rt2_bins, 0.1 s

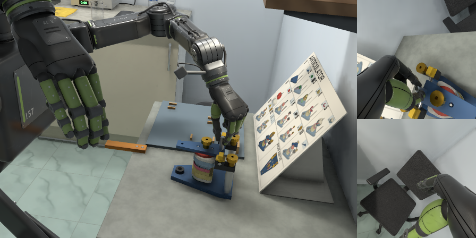R 357 -309 379, 0 0 -100, 86 -51 0, 96, tips 15 -12 123, 21 106 124, 4 106 125, -13 107 122, -28 104 102. L 548 88 138, 0 0 -100, -80 60 0, 1, tips 16 -35 124, 16 -56 126, 7 -45 62, -10 -43 56, -22 -42 51. Base. Camera 583 -726 645, -16 85 -49, 97 22 7

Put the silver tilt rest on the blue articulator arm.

0 128 128 128 128 128 128 0 128 128 128 128 128 128 128 128 128 128 128 128 128 128 128 128 129 128 128 128 128 255 128 128 128 128 128 128 128 128 128 128 128 128 128 128 128 128 128 128
